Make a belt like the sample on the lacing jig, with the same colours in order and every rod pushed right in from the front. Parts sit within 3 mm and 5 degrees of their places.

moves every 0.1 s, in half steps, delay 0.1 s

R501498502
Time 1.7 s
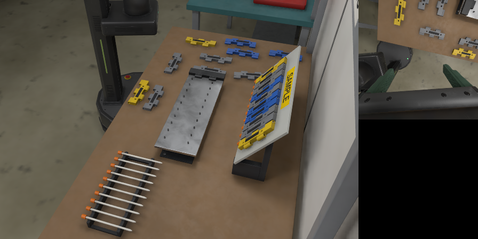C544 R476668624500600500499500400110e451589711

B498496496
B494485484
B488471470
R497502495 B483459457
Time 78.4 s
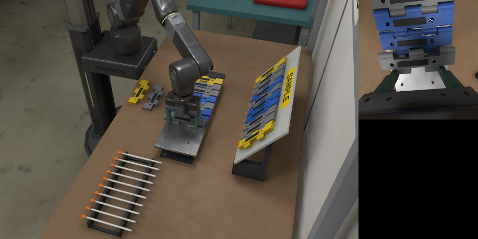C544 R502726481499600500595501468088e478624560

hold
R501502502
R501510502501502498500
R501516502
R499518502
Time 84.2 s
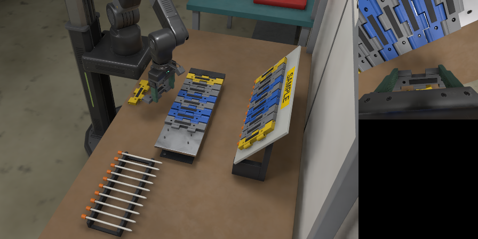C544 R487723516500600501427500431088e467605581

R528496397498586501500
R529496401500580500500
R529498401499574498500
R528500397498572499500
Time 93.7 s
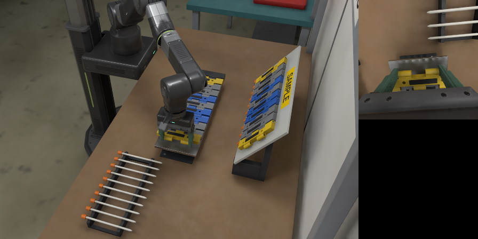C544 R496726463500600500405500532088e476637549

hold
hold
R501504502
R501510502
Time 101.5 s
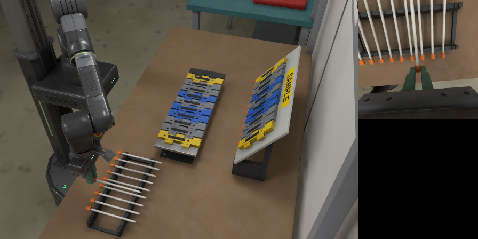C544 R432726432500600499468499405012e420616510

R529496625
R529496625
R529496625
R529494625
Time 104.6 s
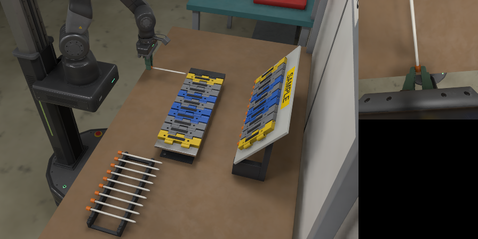C544 R469731574500600500468500405012e423592582

hold
hold
R503500497
R511500495
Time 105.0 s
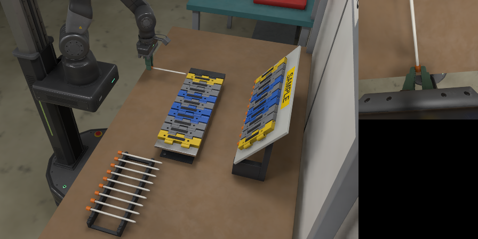C544 R470731574500600500468500405012e423592582

R519500493
R527500491
R540500487
R551500482
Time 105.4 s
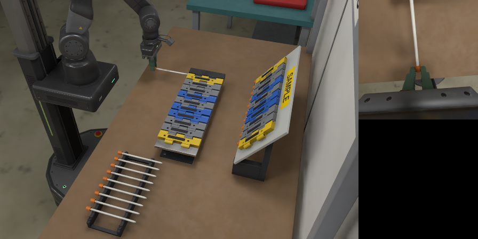C544 R475731572500600500468500405012e428593582

R566500476
R577500471
R581500470
R580498473
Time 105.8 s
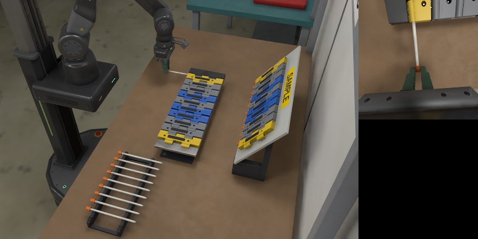C544 R491731567500600500468500405012e438597580

R574498474
R564500477
R547500483
R528498490
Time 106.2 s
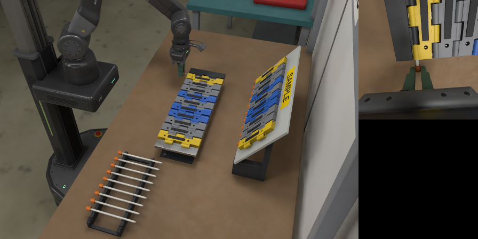C544 R506731562500600500468500405012e447602578

R513498494
hold
hold
R502498499499500498514
R502498499499500498507
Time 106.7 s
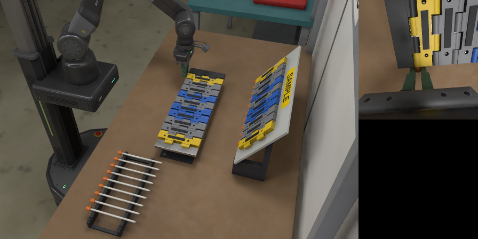C544 R507731561500600500468500405012e448602577

hold
hold
R486486502
R468460502
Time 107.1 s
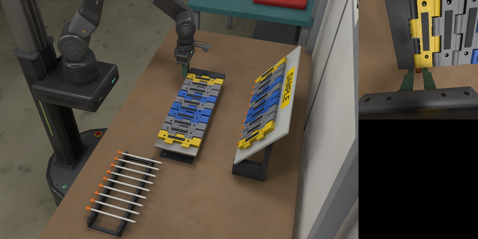C544 R507731561500600500468500405019e447602577

R451446488
R441452458
R438470423
R440490398
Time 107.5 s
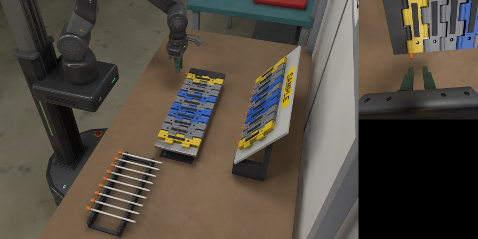C544 R495721553501600500468500405019e434596574

R442504385
R441508379
R441508379
R441508379
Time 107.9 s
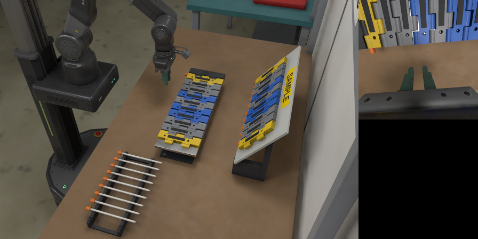C544 R484722531501600500468501405019e431595564

R443508379
R443508379
R443508379
R442508377
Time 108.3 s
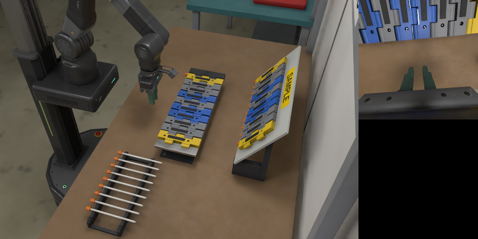C544 R472723506501600501468501405019e430598551

R440508377
R441508379
R443508379
R443508379
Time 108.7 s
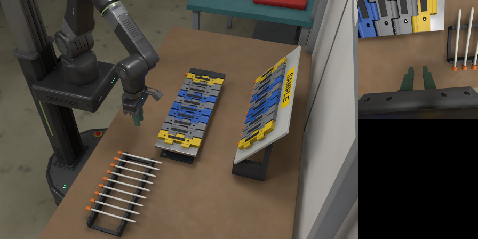C544 R460725480501600501468501405019e429602536

R443508379
R443508381
R443508381
R441508379
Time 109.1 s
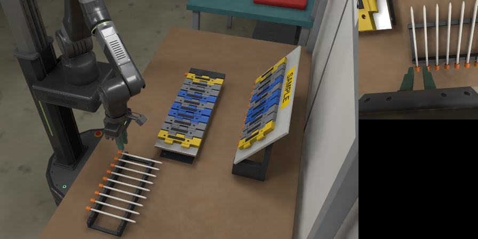C544 R448727454501600500468501405019e426610520

R441506381
R441506381
R444508383
R444510384
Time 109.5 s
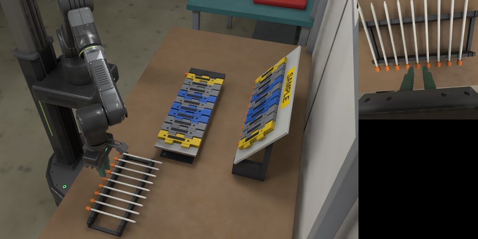C544 R436729428501600500468501405019e422622503

R451514401
R465524431
R481522461
R493512488
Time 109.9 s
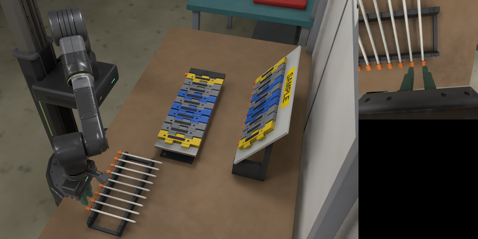C544 R427733409501600500468501405019e419635492

R498500499
hold
hold
hold
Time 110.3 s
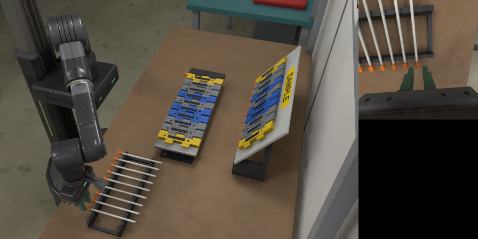C544 R427734408501600500468500405019e419635492

hold
R500498506
hold
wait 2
R499508502501500502500
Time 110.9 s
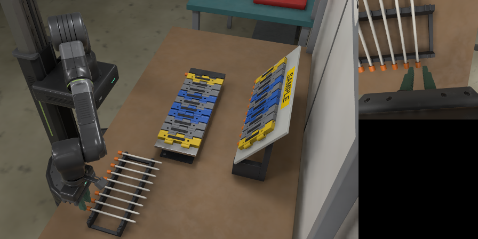C544 R427734408500600500468500405019e419635492

R499520502
R499526502
R499522502
R499512502
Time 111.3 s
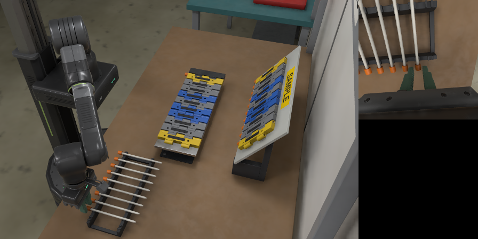C544 R427739408500600500468500405019e420637490

hold
hold
R501498502500500500481
hold
hold
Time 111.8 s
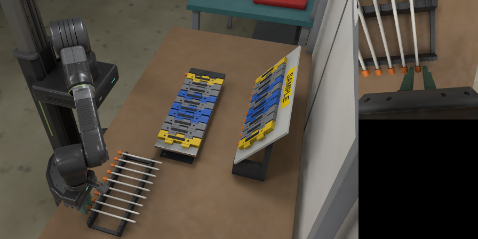C544 R427739408500600500468500405016e420637490

R499498502
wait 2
R501472512
R505446526
R512436561
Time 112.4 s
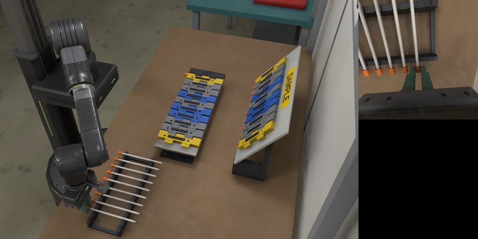C544 R427736409500600500468500405012e420633493

R520446590
R526464611
R528482619
R529492623
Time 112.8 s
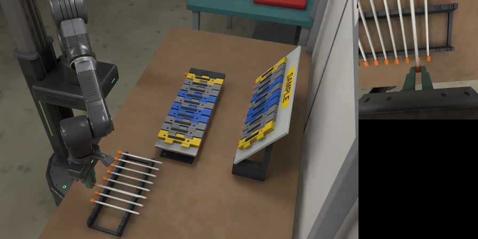C544 R432727432500600500468500405012e421617509

R529494623
R529494625
R529494625
R527494623
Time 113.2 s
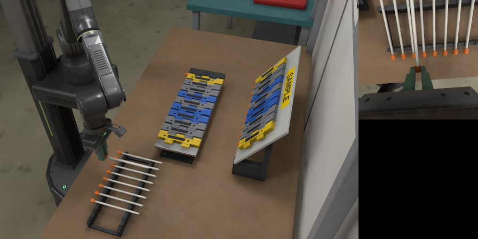C544 R439726458499600500468499405012e422605526

R527496623
R529496623
R529496623
R529496623
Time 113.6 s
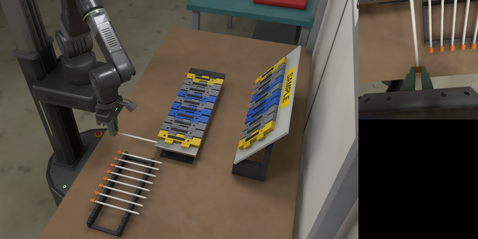C544 R444725481499600500468499405012e422598542

R529496623
R529494623
R529494623
R531496622
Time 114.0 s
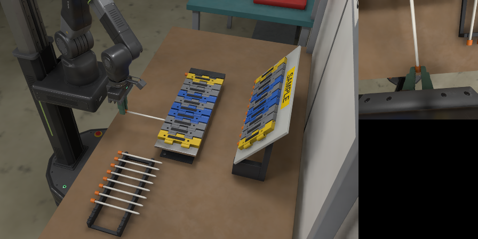C544 R451724510499600499468499405012e419593558

R531496622
R529496623
R529496623
R531498622
